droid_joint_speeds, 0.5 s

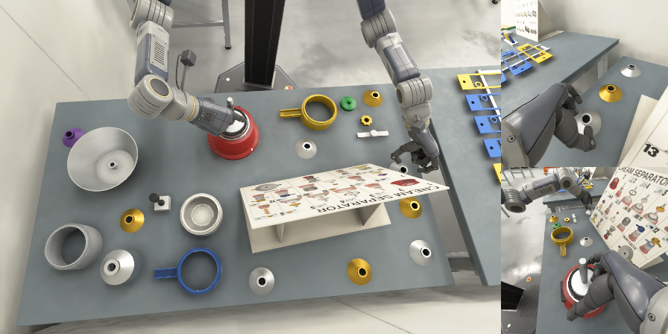R joints 5 71 -40 38 81 -104 -32, 530 -26 153, -58 2 -82, 26 95 -16, 72, tips 15 -12 123, 15 106 124, 6 43 74, -10 40 66, -21 39 59. L joints 68 42 -55 77 10 -62 74, 559 535 42, 45 -12 -89, -26 -97 0, 32, tips 15 -14 108, 16 -79 109, 6 -44 74, -10 -40 66, -21 -39 60. Torso joints 535. Base. Camera 900 96 791, -33 -4 -94, -17 98 2

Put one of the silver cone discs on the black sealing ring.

[0.00, 0.00, 0.00, 0.00, 0.00, 0.00, 0.00, 0.25, 0.000, 0.000, 0.000, 0.000, 0.000, 0.000, 0.000, 0.000, 0.000, 0.000, 0.000, 0.000, 0.000, 0.000, 0.000, 0.00, -0.05, 0.00, -0.06, -0.02, 0.10, 0.00, 0.73, 0.002, -0.010, -0.002, 0.003, 0.009, 0.000, 0.000, 0.000, 0.000, 0.000, 0.000, 0.000, 0.000, 0.000, 0.000, 0.000, 0.000, 0.000, 0.000]
